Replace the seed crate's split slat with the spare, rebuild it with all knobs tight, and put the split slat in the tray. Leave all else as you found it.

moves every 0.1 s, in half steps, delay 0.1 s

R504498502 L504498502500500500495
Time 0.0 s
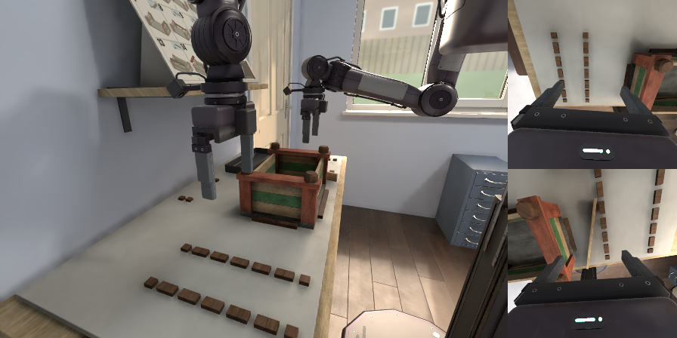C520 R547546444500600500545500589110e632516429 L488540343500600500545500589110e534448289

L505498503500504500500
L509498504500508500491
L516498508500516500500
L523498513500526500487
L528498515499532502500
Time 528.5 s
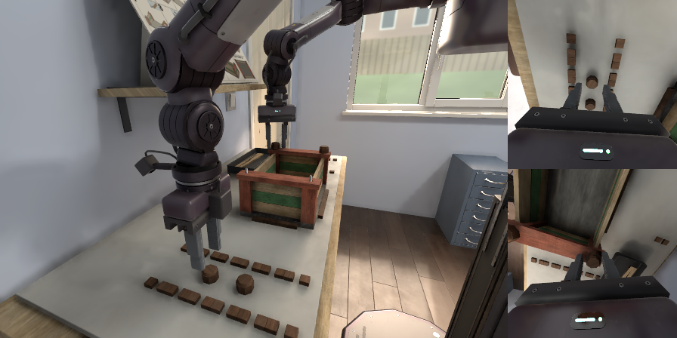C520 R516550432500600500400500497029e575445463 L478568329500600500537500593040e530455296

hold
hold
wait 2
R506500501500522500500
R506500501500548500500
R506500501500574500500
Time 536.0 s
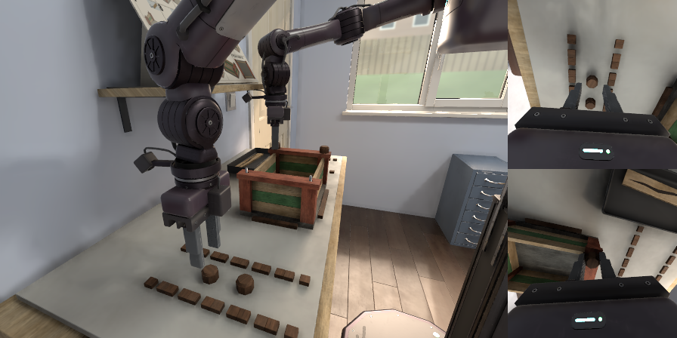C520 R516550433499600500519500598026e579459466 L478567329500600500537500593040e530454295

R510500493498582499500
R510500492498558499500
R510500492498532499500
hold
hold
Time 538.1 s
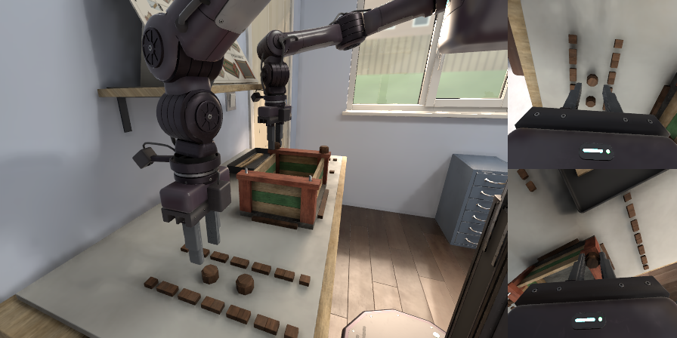C520 R516550433500600500569500573026e580463466 L478565329500600500537500593040e531453295

hold
hold
hold
R504498500
R507498494
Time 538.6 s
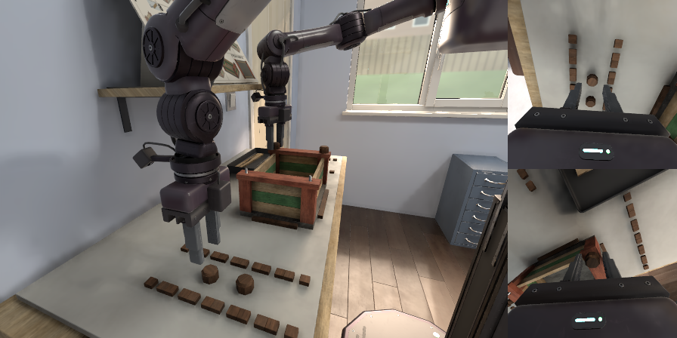C520 R516550433500600500569500573038e580463466 L478565329500600500537500593040e531453295

R509498491500490500500
R507498494500470500500
R504498500500444500500
R504498502500418500500
R504498500499404502500
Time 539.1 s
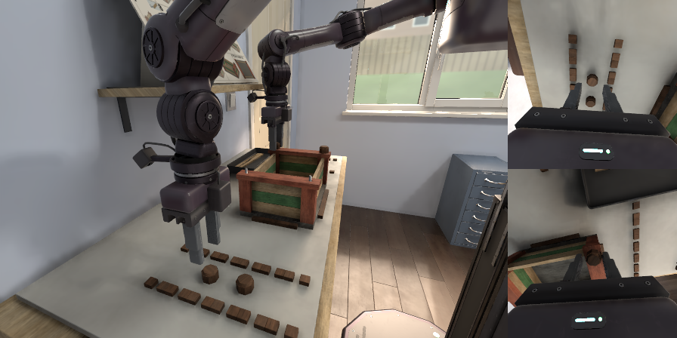C520 R516550432500600500543500590038e579462465 L478565329500600500537500593040e531453295

R504498500499398502500
R505498503500398500500e489474491
R504498502500398500500e486472487
R502498501500396500500e489476486
R504498500500396500500e491478487
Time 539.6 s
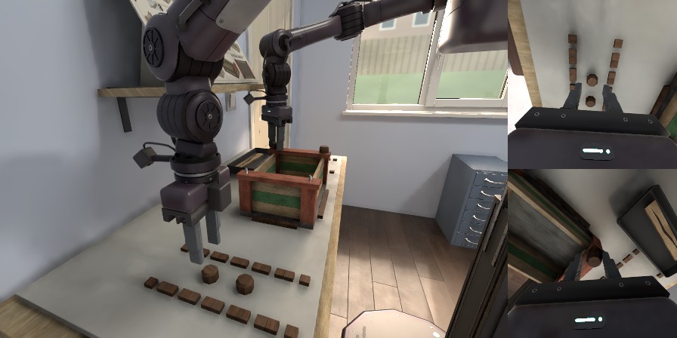C520 R516550432500600500449500586038e578456466 L478565329500600500537500593040e531453295

R505498503500398500500e490478489
R505498503500398500500e491476487
R504498502500408500500
R504498502500428500500
R504500502500454500500
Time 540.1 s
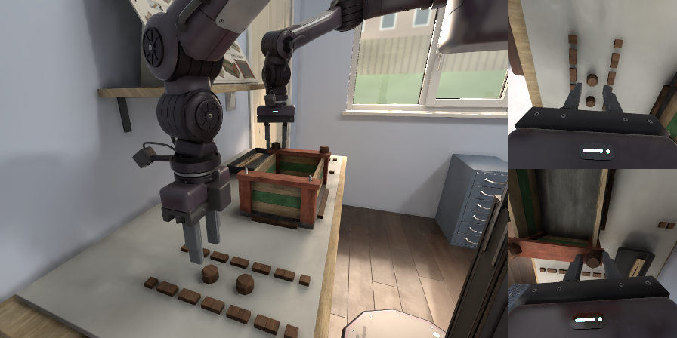C520 R517550432501600500401501512038e576450464 L478565329500600500537500593040e531453295

R504498502499480502500
hold
hold
hold
R504498500500500500462
hold
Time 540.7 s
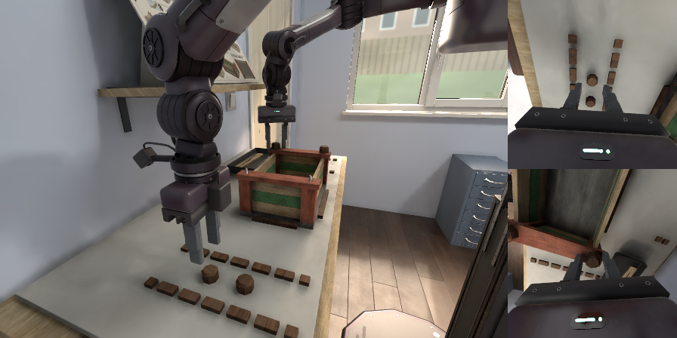C520 R517550432500600500400500497038e576448464 L478565329500600500537500593040e531453295

hold
hold
hold
hold
hold
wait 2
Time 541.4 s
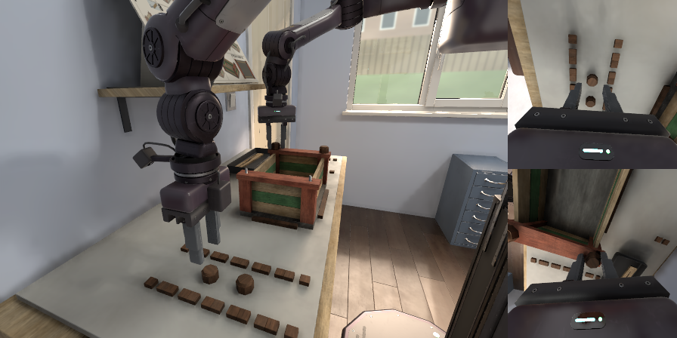C520 R516550432500600500400500497027e576448464 L478565329500600500537500593040e531453295

hold
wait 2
R506498501500512500500
R506498501500524500500
R506498501500536500500
R506498501500546500500
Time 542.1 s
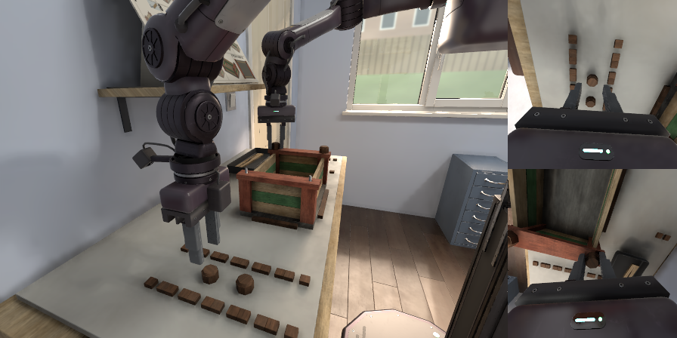C520 R516550432500600500400500506026e576449465 L478565329500600500537500593040e531453295

R507498499500552500500
R507500499500552500500
R507500499500552500500
R507500499500552500500
R509500500500552500500
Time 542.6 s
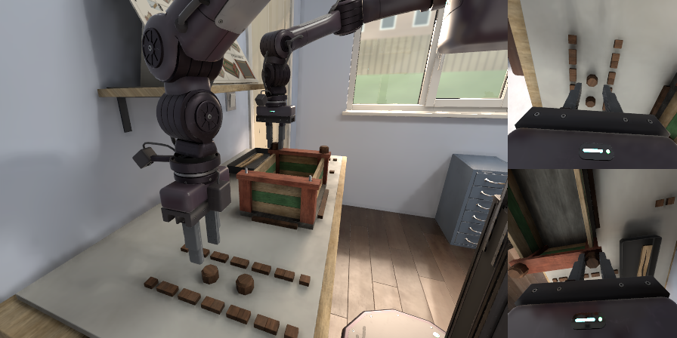C520 R516550432500600500413500550026e577453465 L478565329500600500537500593040e531453295

R509500500500552500500e499510493
R509500500500552500500
R510500498500552500500
R510500498500552500500
R510500498498552499500
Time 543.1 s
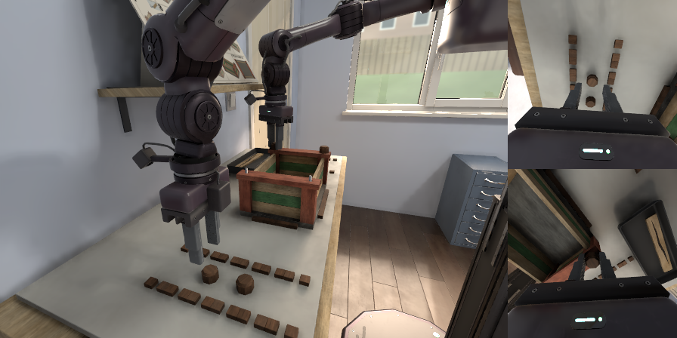C520 R516550432500600500447500585026e578456466 L478565329500600500537500593040e531453295

R511500496498552499500
R511500496498552499500
R511500496498552499500
R511500494498550499500
R511500494498550499500
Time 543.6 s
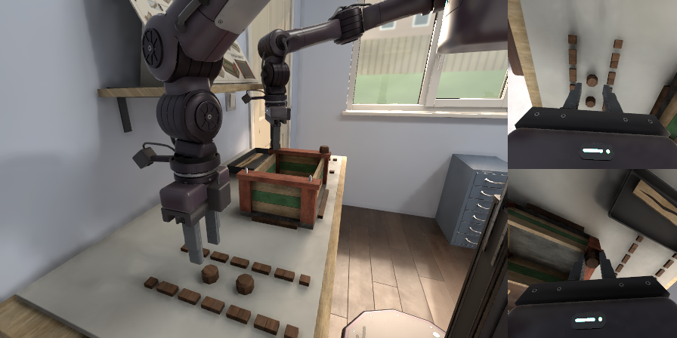C520 R516550433500600500494500600026e579459466 L478565329500600500537500593040e531453295

R511500494498552499500
R511500494498552499500e498506490
R511500494498552499500
R510500493498552499500
R510500493498550499500
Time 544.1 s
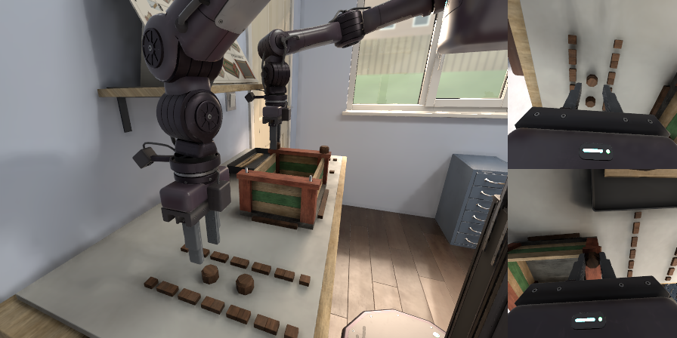C520 R516550433499600500542500591026e580461466 L478565329500600500537500593040e531453295

R510500493498540499500
R510500493498528499500
R508500493498516499500
hold
hold
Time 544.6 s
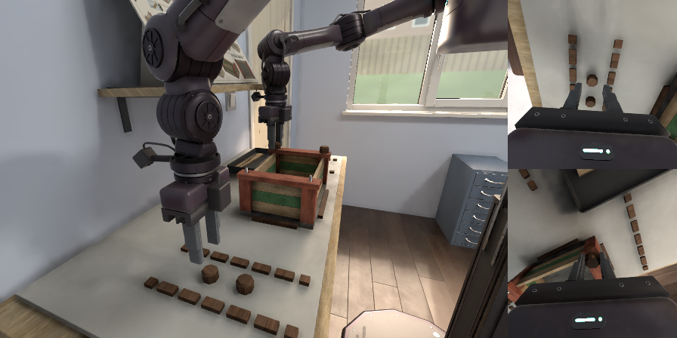C520 R516550433500600500568500573026e580463466 L478565329500600500537500593040e531453295

R504498500500500500500 L504492500
hold
hold
hold
R504498502 L504492502
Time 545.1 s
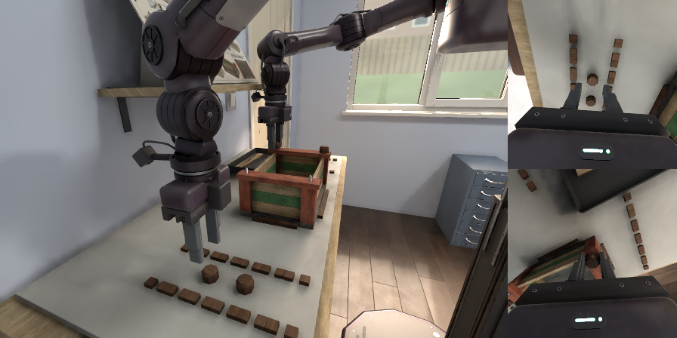C520 R516550433500600500569500573026e580464466 L478564329500600500537500593040e531453294

hold
hold
hold
R504498502500500500515
R504498502500500500512
hold
